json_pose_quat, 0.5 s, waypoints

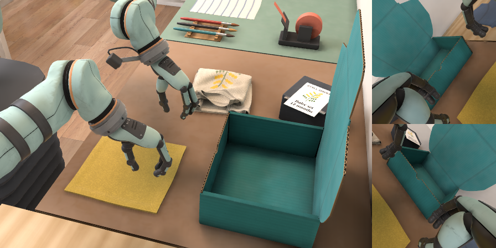R 514 -103 112, 0 0 -100, 98 17 0, 27, tips 13 19 104, 18 59 105, 3 59 105. L 513 69 113, 0 -3 -100, -98 18 -1, 28, tips 12 -19 105, 18 -60 106, 4 -60 105. Base. Camera 732 -590 642, -22 74 -63, 96 29 0
{"right": {"position": [0.514, -0.103, 0.112], "rotation": [0.003, -0.643, -0.766, 0.000], "gripper": 0.027, "thumb": [0.013, 0.019, 0.104], "index": [0.018, 0.059, 0.105], "middle": [0.003, 0.059, 0.105]}, "left": {"position": [0.513, 0.069, 0.113], "rotation": [0.007, 0.642, -0.767, 0.011], "gripper": 0.028, "thumb": [0.012, -0.019, 0.105], "index": [0.018, -0.060, 0.106], "middle": [0.004, -0.060, 0.105]}, "base": [0.000, 0.000, 0.000]}

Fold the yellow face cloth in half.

{"right": {"position": [0.517, -0.097, 0.015], "rotation": [-0.001, -0.643, -0.766, 0.001], "gripper": 0.026, "index": [0.018, 0.060, 0.105], "middle": [0.004, 0.059, 0.105]}, "left": {"position": [0.516, 0.066, 0.016], "rotation": [0.001, 0.642, -0.767, -0.001]}}
